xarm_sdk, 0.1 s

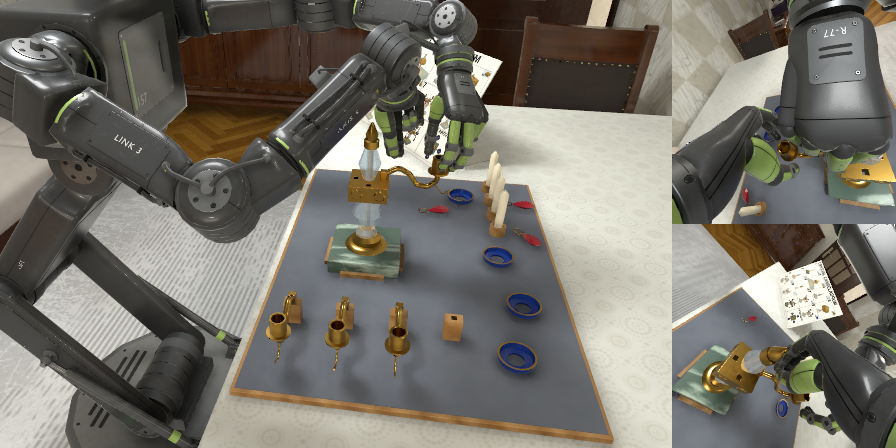R 535 -36 236, 17 6 -98, -4 100 5, 0, tips 16 46 122, 23 52 125, 6 49 125, -10 42 58, -22 41 53. L 608 -32 230, -20 -11 -97, -44 90 -1, 49, tips 15 -16 124, 23 -80 125, 2 -78 125, -10 -41 61, -22 -40 56. Base. Camera 549 -860 616, -11 83 -54, 99 14 1
right.set_servo_cartesian([534.9, -35.8, 235.9, 177.0, 9.8, -178.0])
right.set_gripper_position(0)
right.move_thumb(15.8, 45.6, 122.5)
right.move_index(23.0, 52.3, 124.7)
right.move_middle(6.1, 49.0, 124.7)
right.move_ring(-9.9, 42.0, 58.4)
right.move_little(-21.8, 40.9, 53.0)
left.set_servo_cartesian([608.1, -31.8, 230.4, -179.5, -13.2, -154.1])
left.set_gripper_position(429)
left.move_thumb(14.6, -15.8, 124.3)
left.move_index(23.5, -80.3, 124.7)
left.move_middle(2.4, -78.2, 124.9)
left.move_ring(-10.0, -40.7, 61.0)
left.move_little(-21.5, -39.6, 55.5)
base.move(0.0, 0.0, 0.0)

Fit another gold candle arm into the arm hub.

right.set_servo_cartesian([534.7, -36.1, 235.9, 177.0, 9.8, -178.0])
right.set_gripper_position(4)
right.move_thumb(18.2, 65.8, 112.4)
right.move_index(21.2, 41.7, 120.2)
right.move_middle(4.7, 38.9, 118.2)
right.move_ring(-9.9, 42.1, 57.6)
right.move_little(-21.6, 40.9, 52.4)
left.set_servo_cartesian([607.6, -31.6, 245.2, -179.5, -13.2, -154.1])
left.set_gripper_position(416)
left.move_thumb(14.8, -15.3, 124.3)
left.move_index(23.8, -77.7, 125.3)
left.move_middle(5.4, -77.5, 124.9)
left.move_ring(-10.1, -41.0, 62.5)
left.move_little(-21.6, -39.8, 57.8)
base.move(-0.1, -0.1, 0.0)
